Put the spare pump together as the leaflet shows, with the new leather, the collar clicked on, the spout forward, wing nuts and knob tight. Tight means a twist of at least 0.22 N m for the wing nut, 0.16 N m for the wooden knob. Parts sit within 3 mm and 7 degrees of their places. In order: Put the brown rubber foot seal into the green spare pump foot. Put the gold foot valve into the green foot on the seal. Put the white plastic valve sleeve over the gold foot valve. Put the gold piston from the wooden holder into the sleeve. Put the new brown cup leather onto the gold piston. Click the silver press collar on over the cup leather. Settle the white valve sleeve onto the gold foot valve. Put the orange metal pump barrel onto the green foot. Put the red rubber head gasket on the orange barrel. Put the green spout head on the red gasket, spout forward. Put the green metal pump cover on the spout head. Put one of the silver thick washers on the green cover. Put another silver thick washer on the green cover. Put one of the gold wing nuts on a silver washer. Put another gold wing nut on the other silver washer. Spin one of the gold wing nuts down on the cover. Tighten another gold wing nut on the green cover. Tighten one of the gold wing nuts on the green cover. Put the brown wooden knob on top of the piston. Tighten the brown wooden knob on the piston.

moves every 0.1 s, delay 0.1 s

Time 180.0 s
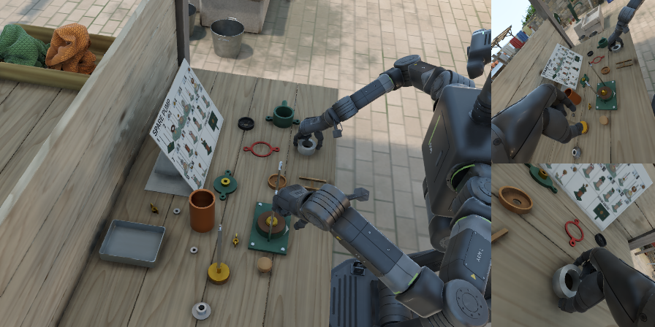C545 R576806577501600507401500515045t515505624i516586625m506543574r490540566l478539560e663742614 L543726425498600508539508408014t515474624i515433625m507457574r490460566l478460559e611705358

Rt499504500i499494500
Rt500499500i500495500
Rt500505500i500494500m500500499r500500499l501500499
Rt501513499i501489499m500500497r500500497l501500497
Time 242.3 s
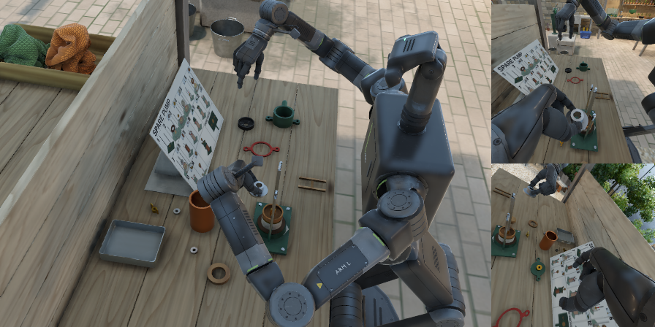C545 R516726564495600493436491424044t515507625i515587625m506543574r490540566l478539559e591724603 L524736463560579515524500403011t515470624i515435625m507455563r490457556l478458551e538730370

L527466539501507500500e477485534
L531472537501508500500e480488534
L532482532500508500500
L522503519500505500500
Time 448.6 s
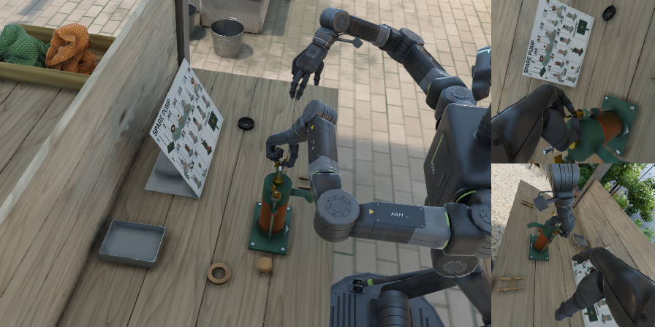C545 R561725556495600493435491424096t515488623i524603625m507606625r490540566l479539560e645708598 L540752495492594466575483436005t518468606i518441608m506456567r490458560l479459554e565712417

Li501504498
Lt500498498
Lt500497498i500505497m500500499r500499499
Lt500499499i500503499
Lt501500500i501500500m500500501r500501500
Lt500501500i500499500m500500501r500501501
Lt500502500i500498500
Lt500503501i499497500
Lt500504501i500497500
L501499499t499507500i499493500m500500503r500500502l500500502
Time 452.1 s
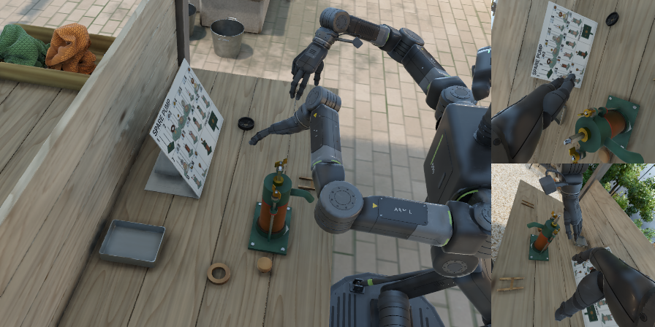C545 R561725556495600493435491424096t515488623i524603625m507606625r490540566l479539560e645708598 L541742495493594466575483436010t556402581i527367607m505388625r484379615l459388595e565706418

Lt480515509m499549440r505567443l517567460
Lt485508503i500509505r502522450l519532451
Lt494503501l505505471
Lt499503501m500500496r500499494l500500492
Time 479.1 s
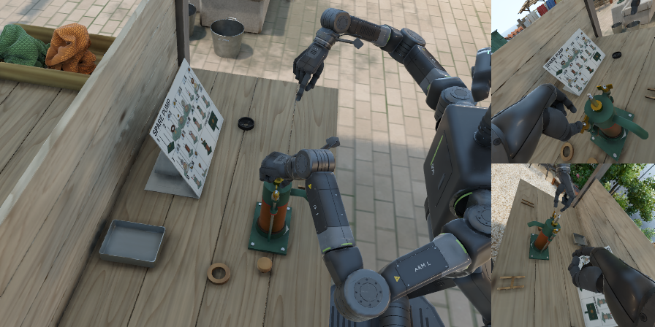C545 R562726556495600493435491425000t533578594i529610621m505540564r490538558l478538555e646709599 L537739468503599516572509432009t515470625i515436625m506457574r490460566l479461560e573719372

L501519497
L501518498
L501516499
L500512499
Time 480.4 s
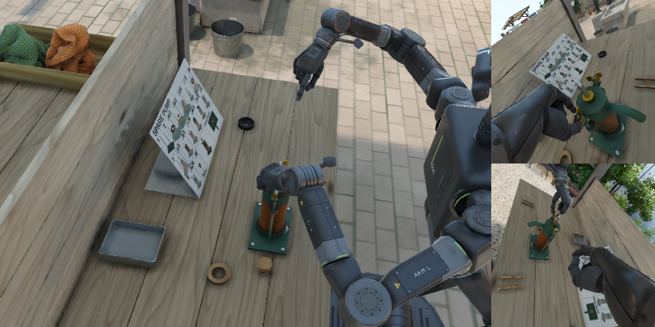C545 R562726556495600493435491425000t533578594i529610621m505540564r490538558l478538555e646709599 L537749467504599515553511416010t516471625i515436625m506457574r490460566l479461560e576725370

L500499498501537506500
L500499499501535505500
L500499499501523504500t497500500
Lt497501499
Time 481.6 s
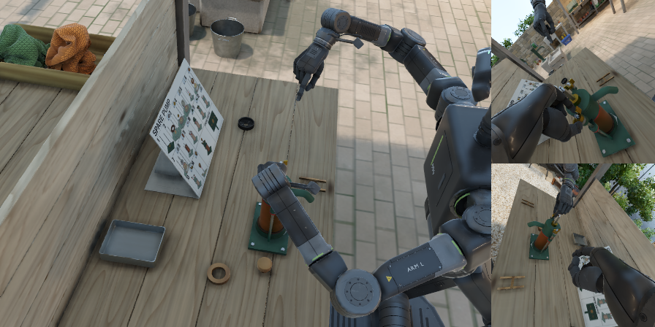C545 R562726556495600493435491425000t533578594i529610621m505540564r490538558l478538555e646708599 L536749467504599515478516404010t515471624i515436626m506456574r490460566l479461560e572727379

L501498499501525504500
L501498499500520503500
L501499499500511502500
R501498499
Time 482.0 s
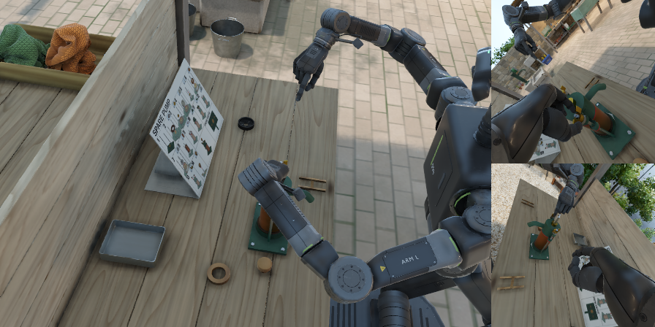C545 R562726556495600493435491425000t533578594i529610621m505540564r490538558l478538555e646708599 L536749467504599515454515413010t515471624i515436626m506456574r490460566l479461560e570726385

hold
hold
L501499499500514503500
L501499499500529505500t499499500
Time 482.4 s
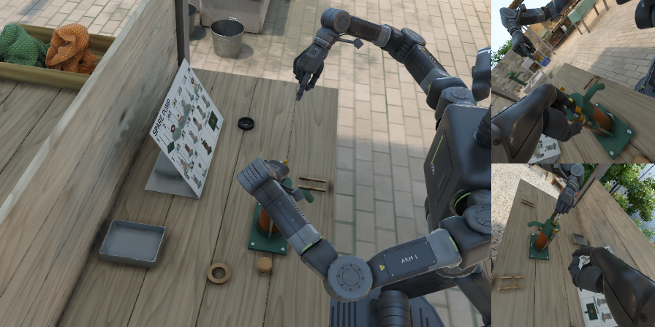C545 R562726556495600493435491425000t533578594i529610621m505540564r490538558l478538555e647708599 L536749466503599515447514416011t514471624i515435626m506456574r490460566l479461560e569725387

L501498500501537506500
L501498499501535505500i500501500
L501498499501523503500
hold
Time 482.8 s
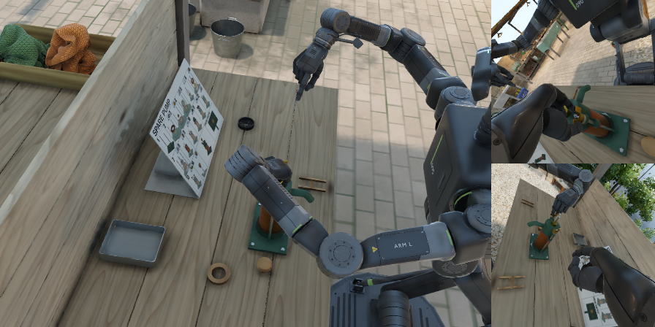C545 R562726557495600493435491425000t533578594i529610621m505540564r490538558l478538555e647708599 L536749467503599515417511446011t514471625i515435626m506456574r490460566l479461560e566722398

L501499498t500498499i500501499
hold
hold
hold
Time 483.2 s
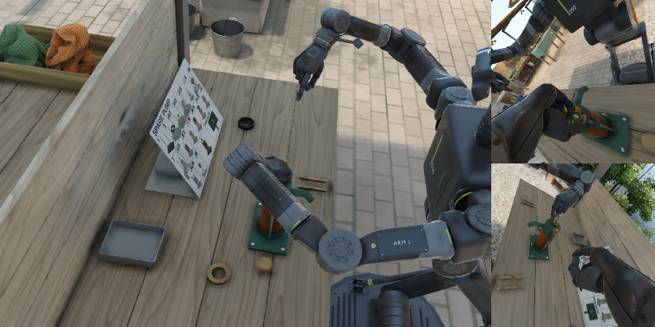C545 R562726556495600493435491425000t533578594i529610621m505540564r490538558l478538555e647708599 L536749467503599515415510449010t514470624i515435625m506456574r490460566l479461560e566722400

L501499499500508502500t500499500
L501499499500516503500t501496499i501505499m500500499r500500499l500500499e498486513
L501499499500519503500t501491498i501509498m500500497r500500497l501500497e497479515
L501498498500518503500t501492498i501508498e497478513
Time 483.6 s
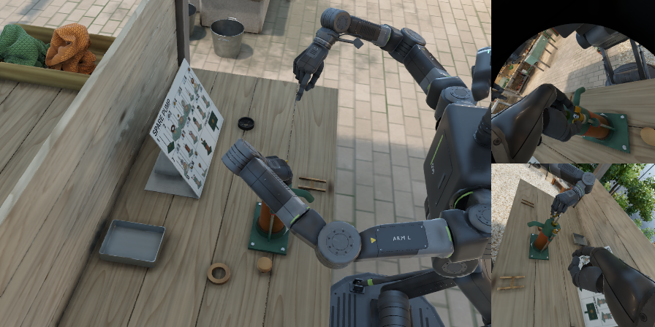C545 R562726556495600493435491425000t533578594i529610621m505540564r490538558l478538555e647708599 L536749467503599514408508461007t515468624i515436625m506456574r490460566l479461559e565719403

L501498498501512502500t500496499m500500497r500500497l501499497
Lt499500500i501504499m500500497r500500497l500500498
L500499498500501500500t499502501i500502500m500500497l500500498
Lt499503501i500501500m500500497r500499497l500500498
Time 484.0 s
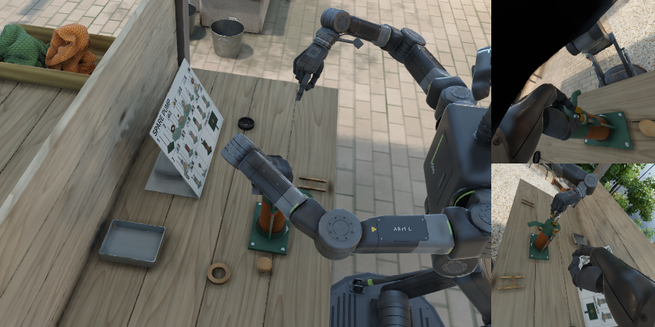C545 R562726557495600493435491425000t533578594i529610621m505540564r490538558l478538555e647708599 L536749467503599515404506474002t516464623i516438625m507456570r490460562l479460556e564714406

Li500501500r499499499l500499499
L501499498500505501500i500501500m500500501r499499500l500500501e500493503
L501499498501514502500t500504501i500498500m500500503r500501503l500501503e499485511
L501499499501521503500e500480517
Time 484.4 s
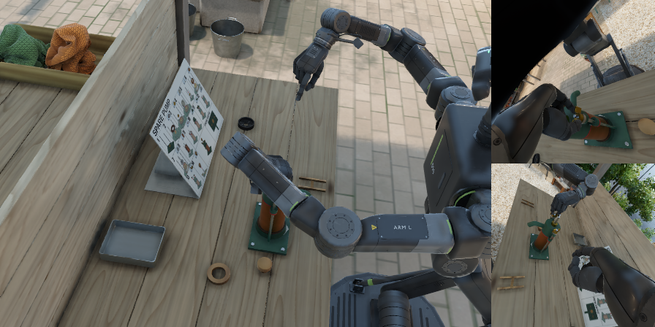C545 R562726556495600493435491425000t533578594i529610621m505540564r490538558l478538555e646708599 L536749467503599514402506479006t515467624i515437625m507456568r490459561l479460555e564713406

L501499499501524504500i500499500m500500502r500500502e500480520
L501499498500520503500m500500502r500500502l500500502
Lm499500502r500500502
L501499498500503501500m499500502r500500502
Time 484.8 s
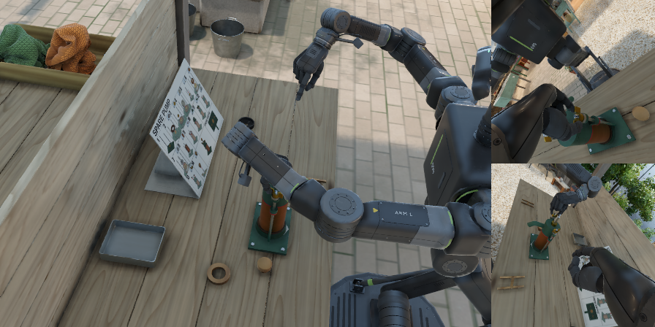C545 R562726557495600493435491425000t533578594i529610621m505540564r490538558l478538555e647708599 L536749467503599514400502508010t515470625i515434626m507456572r490460564l478461558e564706413

Li500501500m500500502r500500502l501500501
Li500502500m500500502
hold
hold
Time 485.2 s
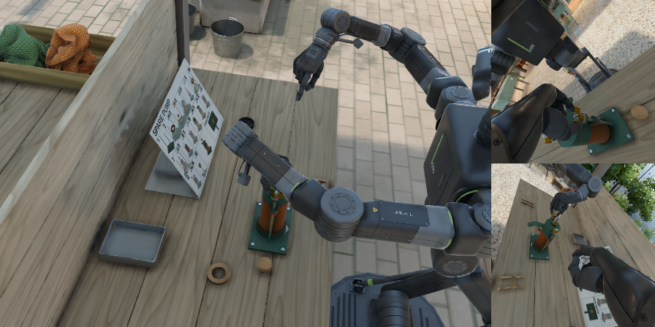C545 R562726556495600493435491425000t533578594i529610621m505540564r490538558l478538555e647708599 L536749467502599514400501508010t515470625i515434626m506457574r490460566l479461559e564706413

L501500498500508501500i501503499e501488507
L501500498500516502500e503479512
L500499498501520503500e503478515
L500499498501518503500e503484512
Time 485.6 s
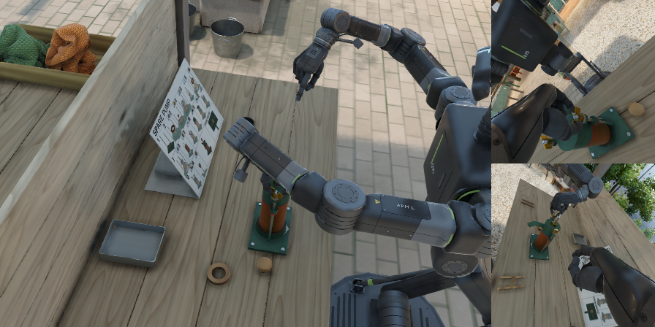C545 R562726557495600493435491425000t533578594i529610621m505540564r490538558l478538555e647708599 L536749467502599514402499522010t515470625i515435625m506457574r490460566l479461559e565702415

L500498498500512503500
L500499498i500503500
L500499498500501500500
hold
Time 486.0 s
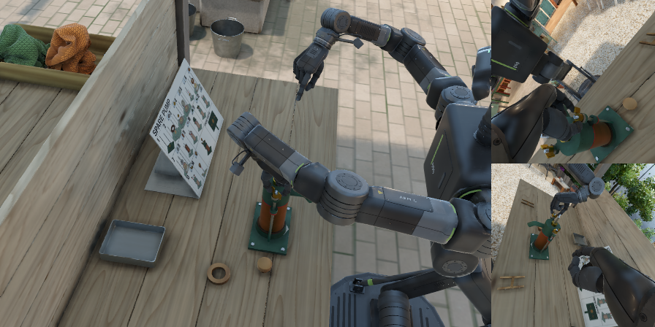C545 R562726557495600493435491425000t533578594i529610621m505540564r490538558l478538555e646708599 L535749467502599514407496536010t515470625i515435626m506457574r490460566l479461559e565697418

hold
L501499499500490499500i501504499
L501499499500479497500
L501499499500473496500e498503484
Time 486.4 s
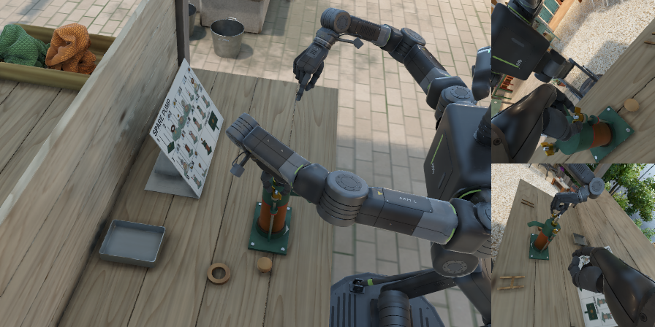C545 R562726557495600493435491425000t533578594i529610621m505540564r490538558l478538555e646708599 L535749467502599514403499523009t515470625i515436626m506457574r490460566l479461559e565698416

L501498499500474496500
L501492499500483497500
L501485499500493499500
L501478500i499500500
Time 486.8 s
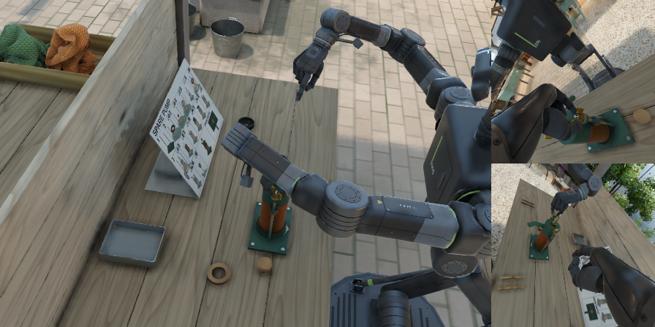C545 R562726556495600493435491425000t533578594i529610621m505540564r490538558l478538555e646708599 L535746467502599514400503499008t515470625i516438625m506457574r490460566l479461559e565698411

L501474500i499498500
L501474499
L501477498i500498500e502488505
L501485498e502492503
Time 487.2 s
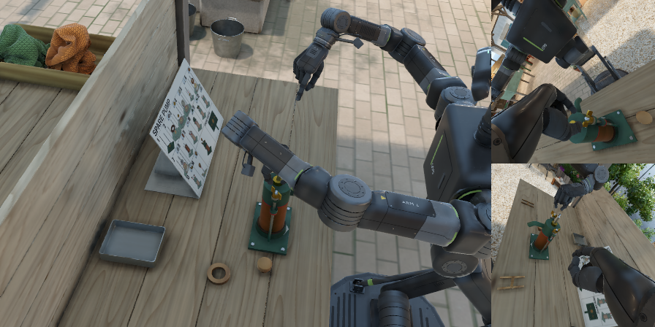C545 R562726557495600493435491425000t533578594i529610621m505540564r490538558l478538555e647708599 L535737467502599514400502499009t515470625i515437625m506456574r490460566l479461559e566693413

Le500496504
hold
hold
hold
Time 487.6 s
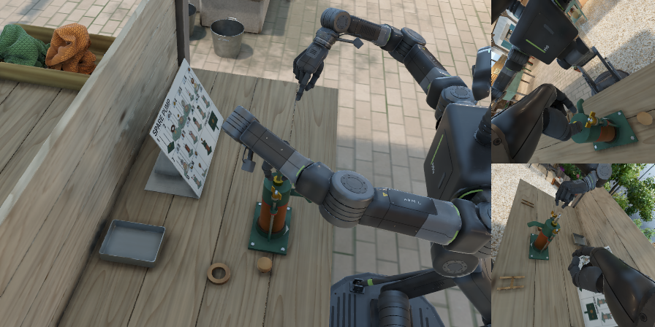C545 R562726556495600493435491425000t533578594i529610621m505540564r490538558l478538555e647708599 L535735467502599514400502499009t515470625i515436625m506456574r490460566l479461559e566692413

hold
L502499499500494499500
L502499499499488499500
L502499498499484498500
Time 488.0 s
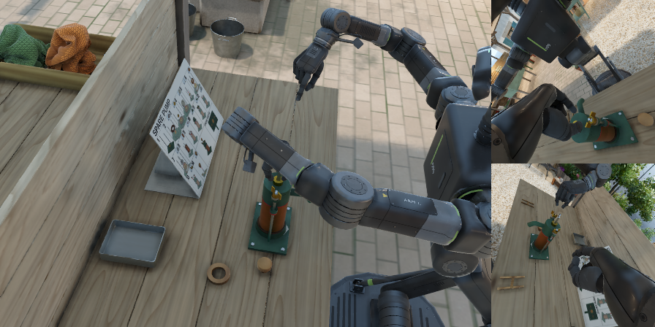C545 R562726557495600493435491425000t533578594i529610621m505540564r490538558l478538555e647708599 L536735467502599514400503493009t515470625i515436625m506456574r490460566l479461559e566692412

L501498498499482498500
L501499498499480497500
L501499498499480497500e500497481
L501499499499480497500
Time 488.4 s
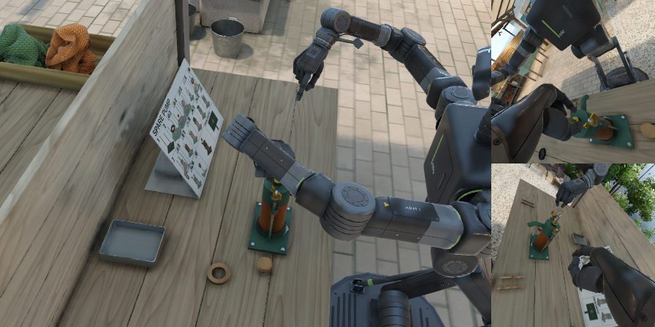C545 R562726556495600493435491425000t533578594i529610621m505540564r490538558l478538555e647708599 L536735467502599512405506468009t515470625i515436625m506456574r490460566l479461559e566693406

L500499499500480497500
L501499499500480497500e502506478
L501499498500480497500
L501498498500480497500
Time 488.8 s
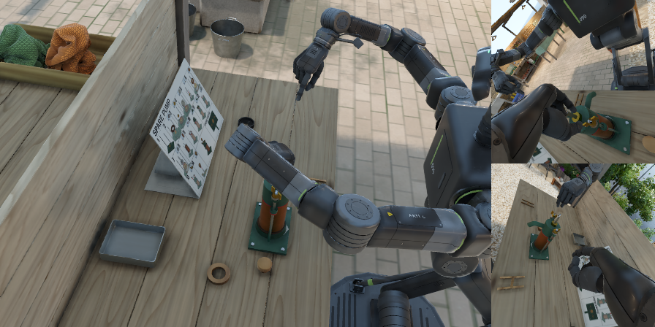C545 R562726556495600493435491425000t533578594i529610621m505540564r490538558l478538555e647708599 L536735467503599512419509443009t515470625i515436625m506456574r490460566l479461559e566693397

L501499498501480497500
L502499499501480497500
L501499499501481498500
L501499499501483498500
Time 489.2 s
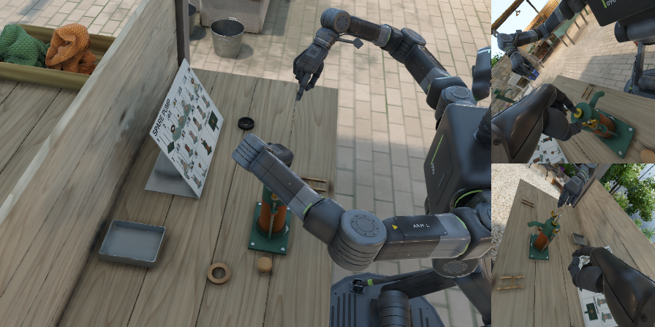C545 R562726556495600493435491425000t533578594i529610621m505540564r490538558l478538555e647708599 L536735467504599513438513422009t515470625i515436625m506456574r490460566l479461559e568694388

L501499498501487498500
L501499498501493499500
hold
hold
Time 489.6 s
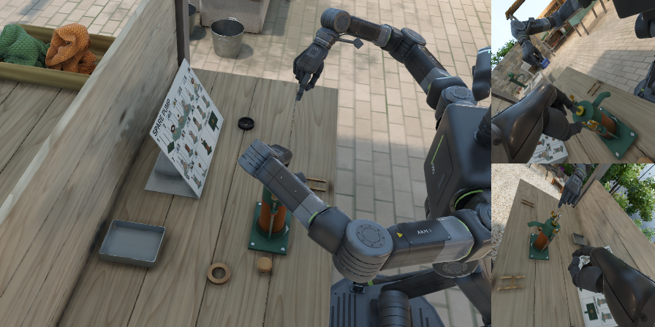C545 R562726556495600493435491425000t533578594i529610621m505540564r490538558l478538555e647708599 L536735466504599515451514414009t515470625i515436625m506456574r490460566l479461559e570694382

L501499499500500500500
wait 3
Le499512499
Le497522500
L501499499e496527502
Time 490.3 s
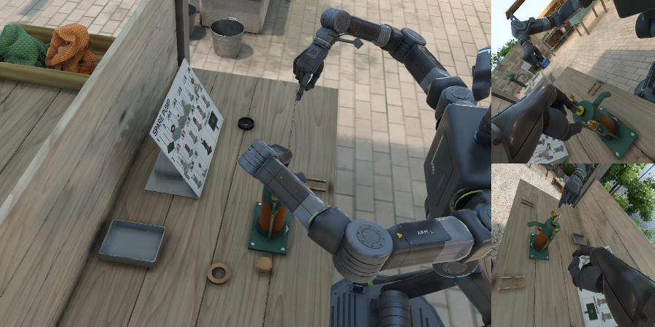C545 R562726556495600493435491425000t533578594i529610621m505540564r490538558l478538555e647708599 L536735467503599515451514414009t515470625i515436625m506456574r490460566l479461559e569695382

Le497525503
Le497524505
Le497524507
Le498526508
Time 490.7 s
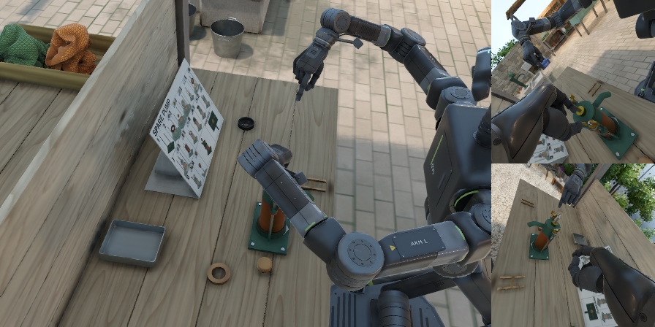C545 R562726556495600493435491425000t533578594i529610621m505540564r490538558l478538555e647708599 L536735467504599515451515414009t515470625i515436625m506456574r490460566l479461559e568706383

Le499524508
Le499518508
hold
hold
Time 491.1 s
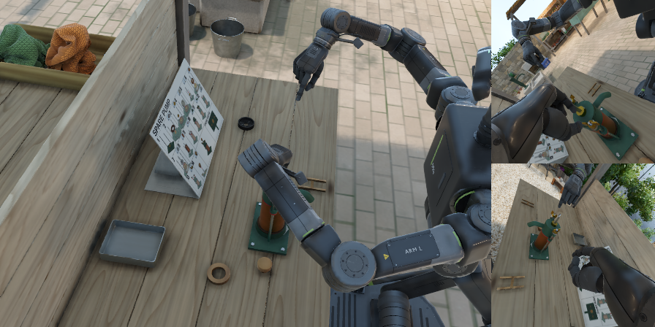C545 R562726556495600493435491425000t533578594i529610621m505540564r490538558l478538555e647708599 L536735467504599515451515414009t515470625i515436625m506456574r490460566l479461559e568715386

hold
L501499498500496500500
L501499498499491500500
L502499497499487499500
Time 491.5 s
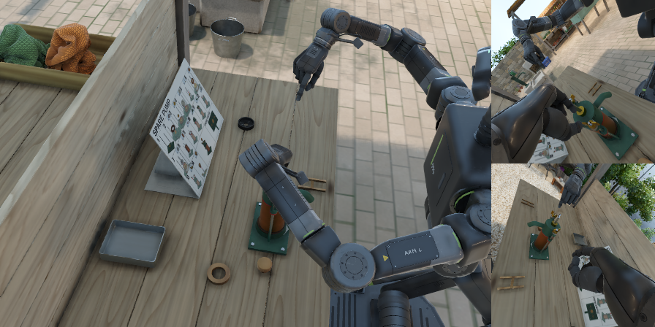C545 R562726557495600493435491425000t533578594i529610621m505540564r490538558l478538555e647708599 L537735467503599514454514412009t515470625i515436625m506456574r490460566l479461559e568716386

L502498497499484499500
L502498496499483499500
L503498497499482499500
L502499496499481498500
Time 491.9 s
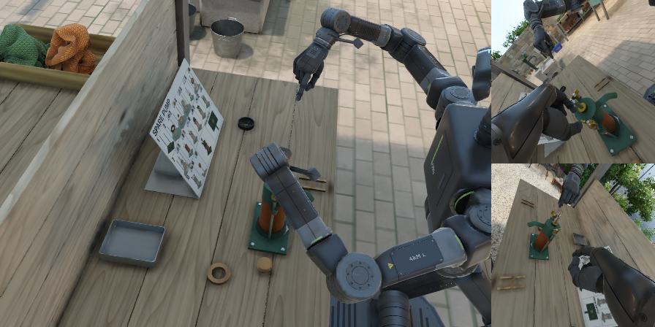C545 R562726556495600493435491425000t533578594i529610621m505540564r490538558l478538555e647708599 L537735466502599513475513404009t515470625i515436625m506456574r490460566l479461559e570716380

L502499496500481498500
L502499496500481498500
L502499497500481498500
L502499497500481498500e506493486
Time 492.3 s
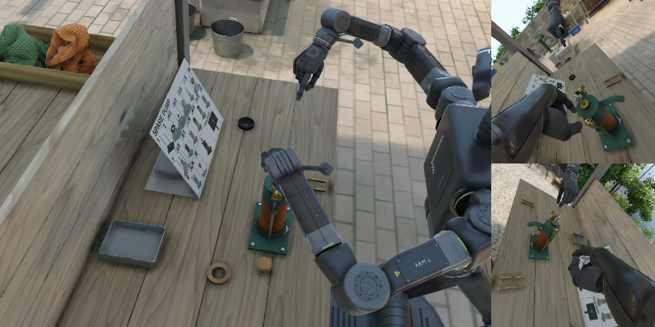C545 R562726556495600493435491425000t533578594i529610621m505540564r490538558l478538555e647708599 L538735465501599512502512401009t515470625i515436625m506456574r490460566l479461559e572715373

L502500497501481499500
L502500497500481499500
L502500498500481498500
L502500499500480498500
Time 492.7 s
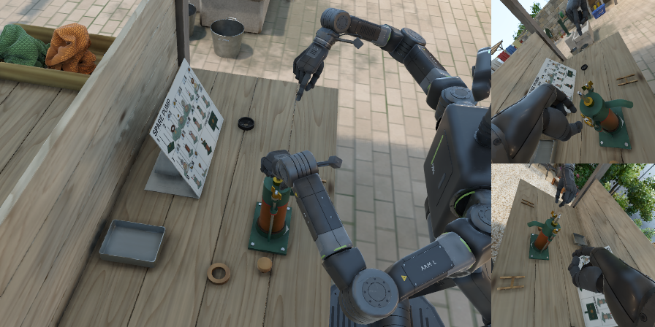C545 R562726556495600493435491425000t533578594i529610621m505540564r490538558l478538555e647708599 L538735464500599513529512405009t515470625i515436625m506456574r490460566l479461559e575713368

L502501499500480497500
L502500499500481497500
L501500499499481497500
L501500500499481497500
